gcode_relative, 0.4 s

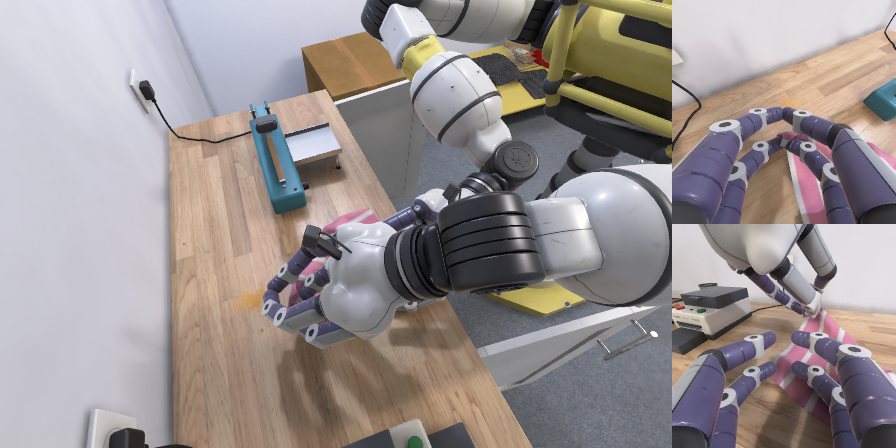R 941 -47 904, 97 -3 -24, -4 -100 0, 23, tips 29 -24 234, 29 24 234, -29 25 235, -29 -26 235. L 1090 -115 958, 45 -59 -67, -80 -60 0, 0, tips 29 7 235, 29 -12 235, -29 -11 235, -29 13 235. Camera 1152 144 1469, -34 -51 -79, -76 64 -8

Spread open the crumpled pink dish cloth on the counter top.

T1 G91 G1 X0.3 Y-4.6 Z0.1 A0.0 B0.0 C0.0 S8.6
T1 M100 (thumb) 0.0 5.3 0.0
T1 M100 (index) 0.0 -7.6 0.1
T1 M100 (middle) 0.0 -7.1 0.2
T1 M100 (ring) 0.0 5.8 0.4
T2 G91 G1 X0.0 Y-0.2 Z0.0 A0.0 B0.0 C0.0 S0.2
